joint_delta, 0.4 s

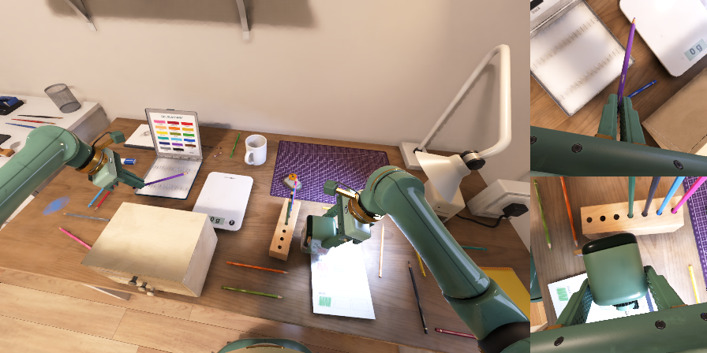R joints 19 29 -24 119 92 -122 2, 389 -158 114, 6 37 -93, 99 -17 0, 66. L joints 42 52 -33 79 105 -91 -25, 534 374 126, 21 -36 -91, -87 -50 0, 6. Torso joints 344. Base. Head 0 50. Camera 141 0 626, 64 0 -77, 0 -100 0

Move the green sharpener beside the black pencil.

R506509478508529489461490 L500500500501500500500494 B500500500
